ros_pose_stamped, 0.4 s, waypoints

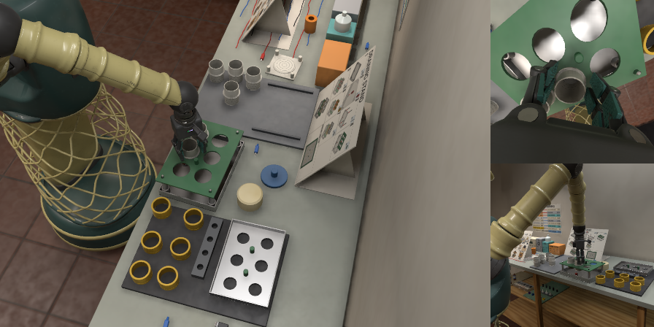R 674 -16 118, 0 0 -100, -51 -86 0, 59. Camera 1346 -692 1354, -33 48 -82, 83 56 -1
pose: {position: {x: 0.6743, y: -0.0163, z: 0.1177}, orientation: {x: -0.964, y: 0.267, z: 0.000, w: 0.001}}
gripper: {position: 0.0589}

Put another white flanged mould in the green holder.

pose: {position: {x: 0.6701, y: 0.0054, z: 0.1567}, orientation: {x: -0.958, y: 0.285, z: 0.000, w: 0.001}}
